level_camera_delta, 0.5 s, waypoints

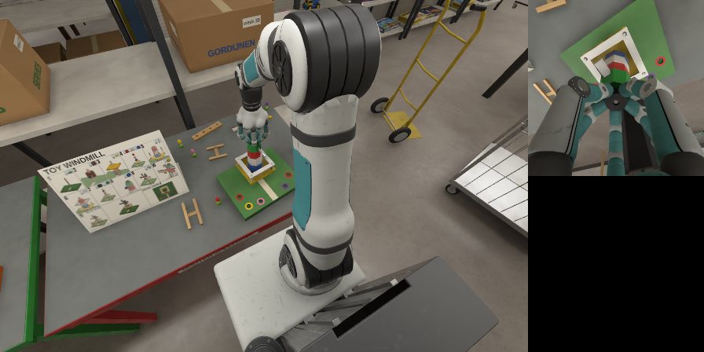R -38 611 575, 0 100 0, 65 0 -76, 24, tips 0 -20 146, 19 -6 146, 11 16 146, -12 16 147, -19 -6 147. Base. Camera 888, 0 83 55, 100 0 0

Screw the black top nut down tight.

R500499501500514500504t500499500i503500500m500502500r499501500l499500500 B500500500
